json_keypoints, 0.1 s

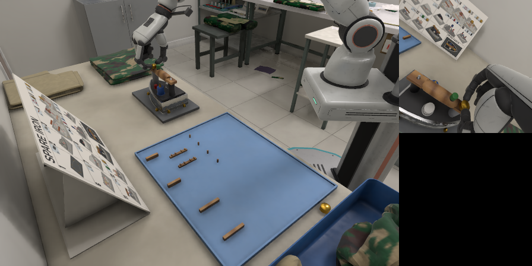R 801 7 130, 0 0 -100, 76 65 0, 7, tips 20 46 154, 28 85 157, 9 63 98, -14 59 88, -31 58 79. Base. Camera 537 955 551, 7 -79 -61, -100 -8 -2
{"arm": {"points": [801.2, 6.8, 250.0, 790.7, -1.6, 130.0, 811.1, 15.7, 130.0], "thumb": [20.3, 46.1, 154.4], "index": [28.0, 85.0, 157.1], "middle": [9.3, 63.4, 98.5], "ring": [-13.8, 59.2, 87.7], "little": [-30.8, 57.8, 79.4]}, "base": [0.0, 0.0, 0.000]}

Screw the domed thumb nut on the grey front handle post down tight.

{"arm": {"points": [800.4, 7.3, 249.6, 790.5, -0.5, 129.6, 809.6, 15.7, 129.6], "thumb": [24.3, 45.1, 154.4], "index": [25.0, 86.0, 157.0], "middle": [9.3, 63.4, 98.6], "ring": [-13.9, 59.1, 87.1], "little": [-30.5, 57.8, 79.5]}, "base": [0.1, 0.1, 0.000]}
